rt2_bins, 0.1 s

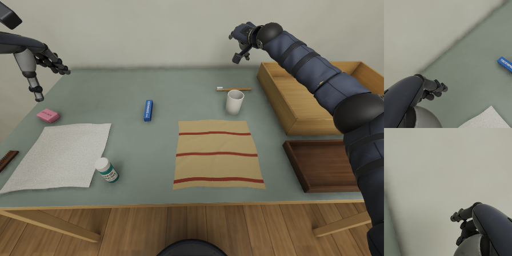R 841 -198 179, 63 -21 -75, 70 58 43, 72, tips 15 -12 123, 15 106 124, 6 44 74, -10 40 66, -21 39 60. L 495 358 235, 0 0 -100, -100 0 0, 96, tips 15 12 123, 21 -106 124, 4 -106 125, -13 -107 122, -28 -104 102. Base. Head 0 49. Camera 128 0 474, 66 0 -75, 0 -100 0

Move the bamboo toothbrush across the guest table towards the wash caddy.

0 123 126 120 139 145 115 65 128 128 128 128 128 128 128 128 128 128 128 128 128 128 128 128 128 128 128 128 128 0 128 128 128 128 128 128 128 128 128 128 128 128 128 128 128 128 128 128 128 128
